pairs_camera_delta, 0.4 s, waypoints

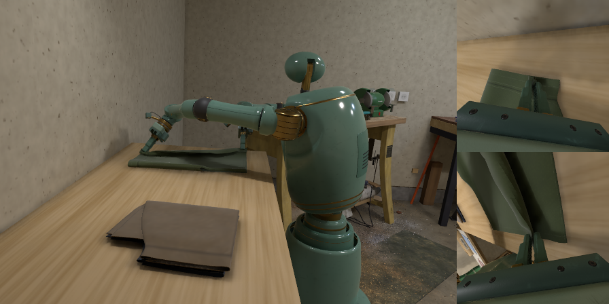R 67 -19 1541, -6 93 -36, -1 37 93, 7. L -367 -11 1447, -55 80 -22, 0 26 97, 6. Base. Camera 1231, 6 -96 -27

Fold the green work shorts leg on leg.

R: position x=+0 y=+9 z=+7 rotation rx=-1.1 ry=+0.0 rz=+0.1 grip=+1 | L: position x=+0 y=+4 z=+3 rotation rx=-0.4 ry=-0.1 rz=+0.2 grip=+1
